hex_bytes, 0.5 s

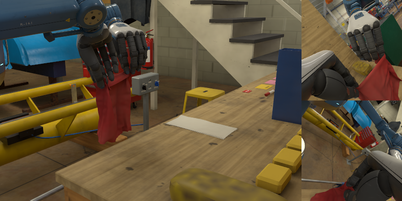R -163 214 968, 23 95 20, -33 -12 94, 0, tips 23 50 175, 30 70 178, 5 66 176, -17 70 173, -39 72 155. L -83 201 1099, 21 92 -32, -39 38 84, 0, tips 20 -54 179, 28 -71 178, 6 -70 179, -17 -70 172, -39 -73 156. Camera 1345, 0 28 96, 100 1 0

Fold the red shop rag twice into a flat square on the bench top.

8388868157ED7E87F8FFF8008008008008008008008008008008008008008008007B78097F482280F84DFFF800800800800800800800800800800800800800800800
